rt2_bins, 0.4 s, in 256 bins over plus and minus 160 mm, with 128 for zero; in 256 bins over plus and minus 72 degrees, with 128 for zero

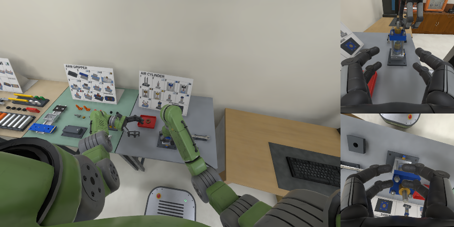R 416 54 157, 0 0 -100, -25 97 0, 17, tips 18 -16 131, 18 16 131, -18 16 130, -18 -16 131. L 461 259 160, 0 -97 -26, -100 0 0, 72, tips 18 44 147, 18 -44 147, -18 -43 147, -18 44 146. Base. Camera 106 13 846, 58 8 -81, 14 -99 0

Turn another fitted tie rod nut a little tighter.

0 126 140 138 128 128 114 221 128 128 128 128 128 128 128 128 128 128 128 128 128 128 128 128 128 128 110 128 128 128 128 128 128 128 128 128 128 128 128 128 128 128
